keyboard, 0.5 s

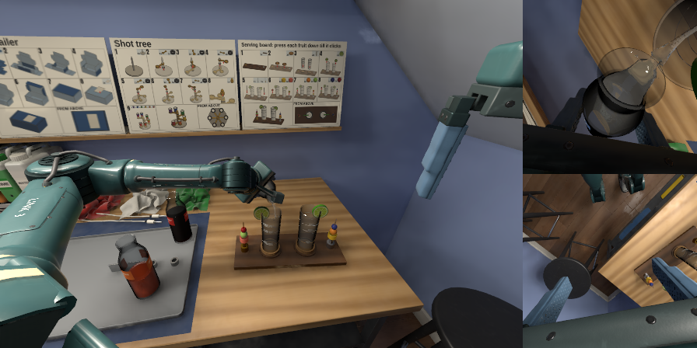R 225 104 143, 0 100 0, -90 0 44, 110. L 10 323 514, 31 58 76, -65 71 -28, 59. Base. Head 26 29. Camera 510, 0 48 88, 100 0 0

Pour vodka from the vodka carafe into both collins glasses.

L> r3 i2 j1 x13
